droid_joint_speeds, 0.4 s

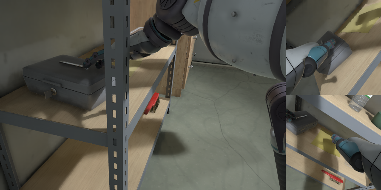R joints -16 33 14 137 25 -57 19, 365 -353 677, -2 5 -100, 100 -1 -2, 33, tips 72 128 92, 37 173 125, 6 189 126. L joints 25 23 -41 107 -12 -52 31, 534 39 515, 15 8 -99, -93 35 -12, 33, tips 73 -128 91, 37 -173 125, 7 -189 126. Torso joints 418. Camera 359 517 757, 22 -86 -45, -96 -27 4

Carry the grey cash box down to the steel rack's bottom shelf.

[0.13, 0.11, -0.02, -0.15, 0.45, -0.09, 0.08, 0.72, 0.000, 0.000, 0.000, 0.000, 0.000, 0.000, 0.000, 0.000, 0.000, -0.04, -0.10, 0.01, -0.23, -0.13, 0.18, 0.06, 0.80, 0.000, 0.000, 0.000, 0.002, -0.004, -0.005, 0.000, 0.000, 0.000, 0.000]
